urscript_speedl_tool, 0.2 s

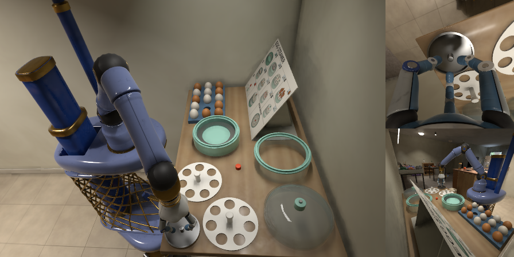R -140 727 361, 0 100 0, 80 0 59, 35, tips 0 -26 147, 22 13 147, -22 13 147. Base. Camera 780, -9 67 74, 99 13 0

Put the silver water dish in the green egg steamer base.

speedl(in_tool([0.000, 0.001, 0.029, 0.00, 0.00, 0.00]), a=5)
rq_move(191)
set_thumb([0.000, 0.000, 0.000])
set_index([0.000, 0.000, 0.000])
set_middle([0.000, 0.000, 0.000])
set_base([0.000, 0.000, 0.00])
